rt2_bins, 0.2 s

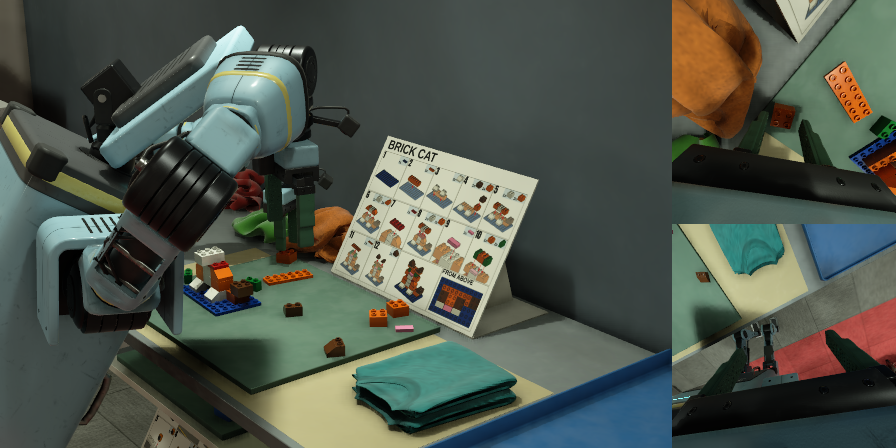R 317 -294 1139, 0 0 -100, 0 -100 0, 110. L 562 412 858, -1 0 -100, -75 -66 1, 44. Base. Camera -164 -1648 1613, 36 88 -31, 92 -38 -1

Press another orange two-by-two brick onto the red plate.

0 128 128 128 128 128 128 0 128 128 128 128 128 128 154 128 128 128
